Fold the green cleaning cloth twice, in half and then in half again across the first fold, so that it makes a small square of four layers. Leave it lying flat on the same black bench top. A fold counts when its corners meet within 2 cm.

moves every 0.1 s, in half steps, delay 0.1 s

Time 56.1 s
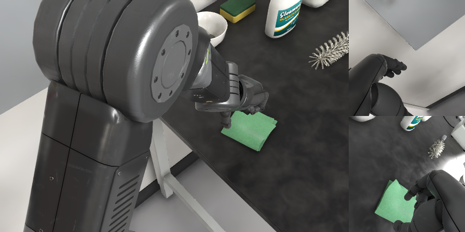C553 R522653367499600499560501580025t515519625i515574626m507543574r490540566l479539560e487544303 L376623298500600500564500424096t515512623i521394624m504394625r487393622l472396602e324572238

R512502503487498509500t500489500i500511500e406526570
R516506509482490511500t500485500i500515500e412540578
R516508509482476511500t500487500i500513500e470542554
R519514508488464507500e531528522
R524516505494458505500e559520505
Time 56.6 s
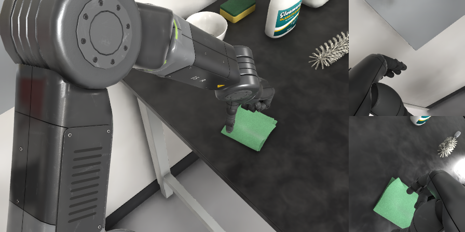C553 R525655368493599488552514584049t515503625i515591626m507543574r490540566l479539560e474549315 L376624298500600500564500424096t515512623i521394624m504394625r487393622l472396602e324572238

R522516502500458500500e563516498
R518518501504458499500e558518494
R513516504509458498500e554518493
R512518503513458498500e554518493
R510516501515460498500e550518494
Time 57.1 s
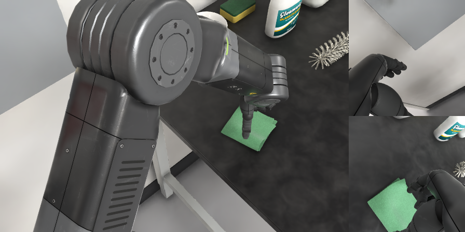C553 R530659369497599487519513597052t515501625i515592626m507543574r490540566l479539560e487553314 L376623298500600500564500424096t515512623i521394624m504394625r487393622l472396602e324572238

R507516498515462498500e545520495
R505514497513466500500e536520498
R501510498513470500500e524520505
R501510498508480500500e511520512
R500516500e506522516
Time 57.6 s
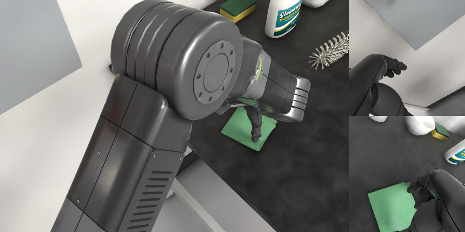C553 R532663370500600498490502599052t515501625i515592626m507543574r490540566l479539560e497557313 L377623298500600500564500424096t515512623i521394624m504394625r487393622l472396602e324572238

R501520504e501524519
R500518508e498524520
R502514509e496522520
R502510509e495520517
R502508509e495520517
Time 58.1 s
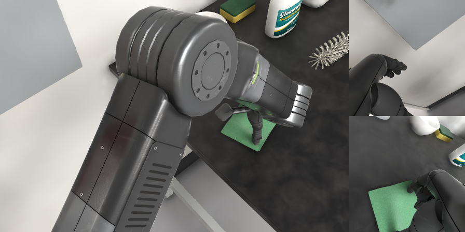C553 R533668371500600499488501599052t515501625i515592626m507543574r490540566l479539560e496563318 L376623298500600500564500424096t515512623i521394624m504394625r487393622l472396602e324572238

R500508506t500502500i500499500e493518517
R501506504t500511501i500491501m500500498r500500498l500501498e494516515
R500506500t501519500i501482500m500500497r500500497l500500497e492514512
Rt501520499i501482499m500500497r500500497l501500497e495512509
Rt501513499i501489499m500500497r500500497l501500497
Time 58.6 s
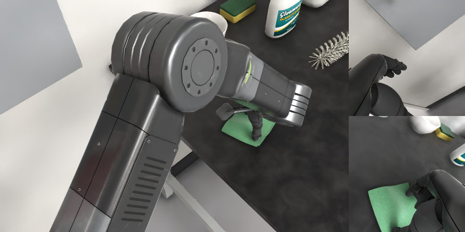C553 R533669373500600499488501599029t515516625i516577626m507544571r490540564l479539557e494566321 L376623298500600500564500424096t515512623i521394624m504394625r487393622l472396602e324572238

Rt501513498i501489498m500500497r500500497
Rt500508499i500493499m500500497r500500497l500500498
Rt500505499i500496499m500500497r500500497l500500498
Ri499500500m500500497r500501498l500501498
Rt500501500m500501499l500501499
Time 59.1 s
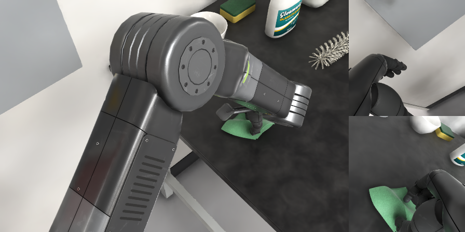C553 R533670373500600499488501599016t515525623i516569625m507544566r490540559l479540553e494566321 L376623298500600500564500424096t515512623i521394624m504394625r487393622l472396602e324572238

Rm500500501r499502500l500501501
Rm500500503r499501501l500500502
Rt500500501r500500502
Ri500501500m500500503r500499503l500499502
hold
R499500498m500500502r500500502l501499502
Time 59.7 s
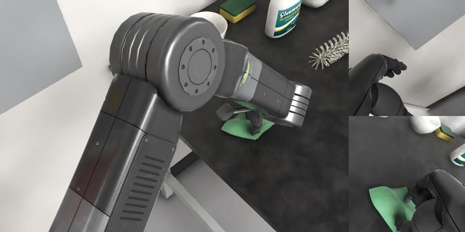C553 R533670373500600499488501599017t515524624i515570625m507544569r490541562l478540556e494566321 L376623298500600500564500424096t515512623i521394624m504394625r487393622l472396602e324572238

Rm500500502
R499500498r500500501
Rr500500501l500500501
R499498498
Rm500500501
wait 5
Rr500500501
hold
hold
R498498499
hold
hold
hold
Rt500497500i500502501
Rt499488501i499511502m500500501l500500501
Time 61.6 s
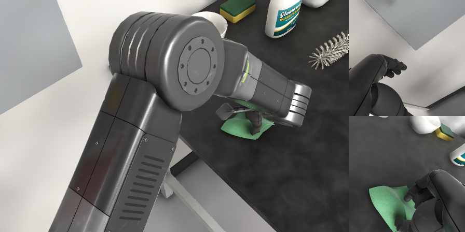C553 R533669373500600499488501599018t515525624i515571625m507544572r490540565l479539558e493565321 L376623298500600500564500424096t515512623i521394624m504394625r487393622l472396602e324572238

R499498498t500478501i500520501m500500502r500500501
Rt500477500i500520500l500500501
Rt500484498i500516498
Rt500493499i500511498
hold
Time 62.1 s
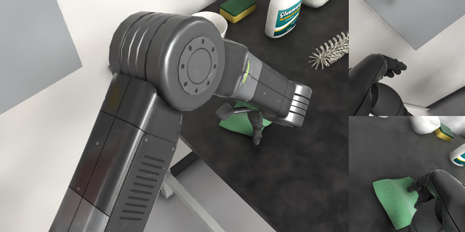C553 R533669373500600499488501599056t515499624i515596625m507544574r490540566l478539559e494565321 L376623298500600500564500424096t515512623i521394624m504394625r487393622l472396602e324572238

Ri501500500
Rt500501500i500497501
Ri500496501
hold
hold
hold
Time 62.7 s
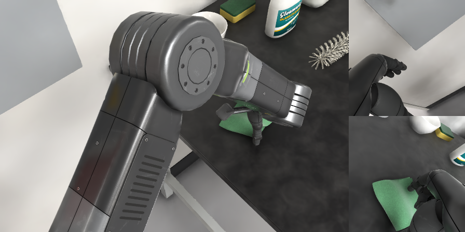C553 R533669373500600499488501599056t515499624i515596626m507544574r490540566l478539559e494565321 L376623298500600500564500424096t515512623i521394624m504394625r487393622l472396602e324572238

hold
hold
R498496499
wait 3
R499492498
R499484498
R499468498
R497456495
R494446479
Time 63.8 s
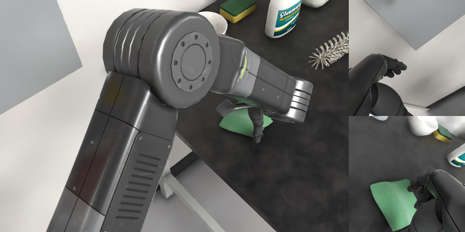C553 R533666373500600499488501599056t515499624i515595626m507544574r490540566l478539559e492564321 L376623298500600500564500424096t515512623i521394624m504394625r487393622l472396602e324572238

R488444457e458468494
R481454438e457466491
R477470431e457474496
R479486444e469486499
R485494460e477498506
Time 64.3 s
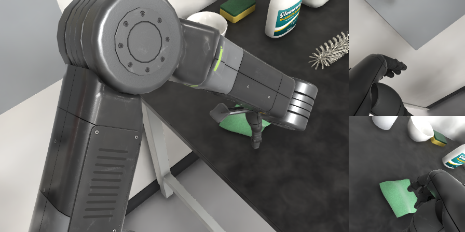C553 R529656361500600499488501599056t515499624i515595626m507544574r490540566l478539559e483556319 L376623298500600500564500424096t515512623i521394624m504394625r487393622l472396602e324572238

R491498481e488504505
hold
hold
hold
hold
R503498503500510500500t500505500i500496500
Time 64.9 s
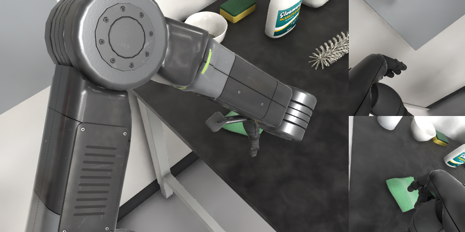C553 R528655357500600499488501599056t515499624i515595626m507544574r490541566l478539559e479555319 L376623298500600500564500424096t515512623i521394624m504394625r487393622l472396602e324572238

R507498511500520500500t500511500i500490500
R512500516502530501500t500512500i500490500
R513502520502534499500t500511500i500490500
R513506519501538498500t500510500i500489500
R513506519500540500500t500499500i500498500
